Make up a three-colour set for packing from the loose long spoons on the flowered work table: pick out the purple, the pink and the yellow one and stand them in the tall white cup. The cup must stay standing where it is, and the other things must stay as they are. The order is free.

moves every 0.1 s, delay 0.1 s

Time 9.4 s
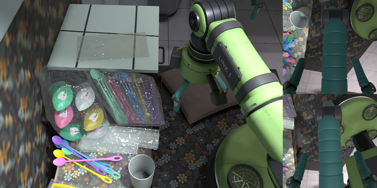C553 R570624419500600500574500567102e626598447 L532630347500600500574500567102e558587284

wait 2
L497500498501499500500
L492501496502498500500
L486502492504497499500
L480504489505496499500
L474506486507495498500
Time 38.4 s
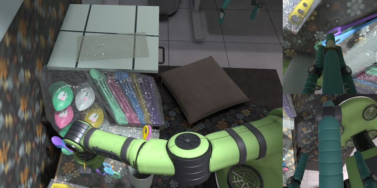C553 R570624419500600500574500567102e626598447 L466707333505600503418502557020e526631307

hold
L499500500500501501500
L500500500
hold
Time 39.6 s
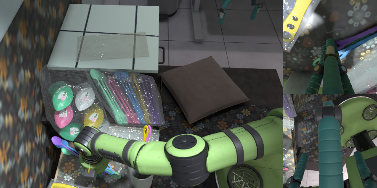C553 R570624419500600500574500567102e626598447 L466718333500600500421500561002e526634308

hold
L500504500
L499503499500501500500
L494504493500505500500
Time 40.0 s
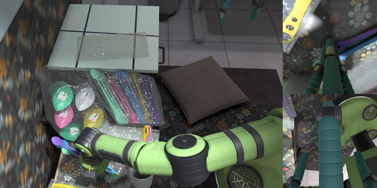C553 R570623419500600500574500567102e626598447 L466719333499600500421499561002e526635309

L488504486500511500500
L482504479499515500500
L481502479499516500500
L486495485499511500500
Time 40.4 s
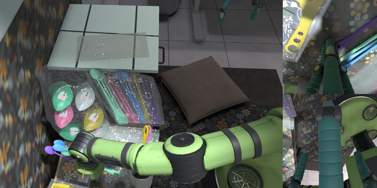C553 R570623419500600500574500567102e626598447 L462719329499600501429499570002e525636310

L492489492
L497488497
hold
hold
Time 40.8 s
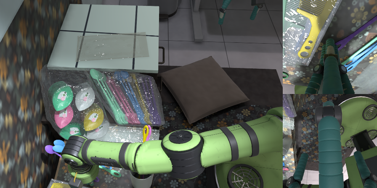C553 R570623419500600500574500567102e626598447 L459716326499600500434499575002e525638313

hold
hold
hold
L501501503500507500540
L503501507500513500500
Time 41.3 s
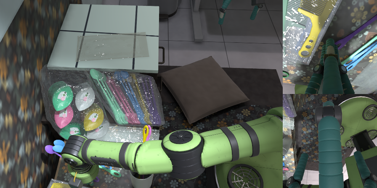C553 R570623419500600500574500567102e626598447 L459716326500600500434499575002e525637313

L504502509500517500500
L504502509500516500500
L502505505500511500500
L501509503
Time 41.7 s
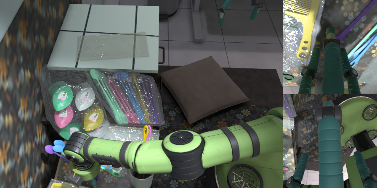C553 R570624419500600500574500567102e626598447 L460717328500600500448500586042e525637312

L500510501
L500508501
hold
L500502500
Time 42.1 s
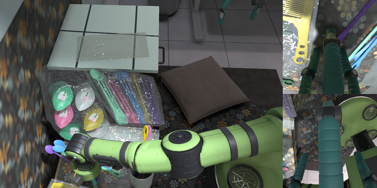C553 R570624419500600500574500567102e626598447 L460720329500600500451500587042e524639313

hold
hold
L501502500500500500460
L501502500500500500460
L500502500500500500460
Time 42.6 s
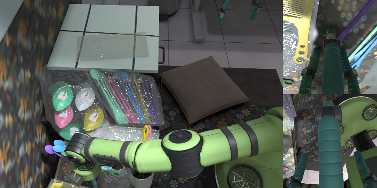C553 R570623419500600500574500567102e626598447 L460719328500600500451500587036e524639314

hold
L500502500501499500500
L499500499501495500500
L499498498500491500500
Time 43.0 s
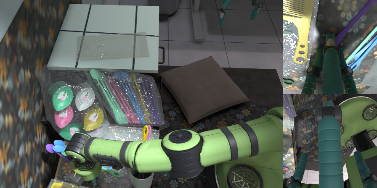C553 R570623419500600500574500567102e626598447 L460720329500600500450500587024e524639314

L500494498500489500500
L501488498500489500500
L502479499500492500500
L503475500500495500500
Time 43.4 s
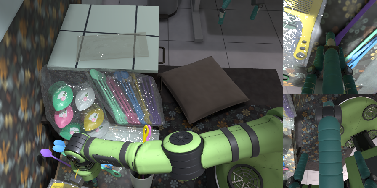C553 R570624419500600500574500567102e626598447 L460717328500600500440500580024e525638312

L503479500
hold
hold
hold
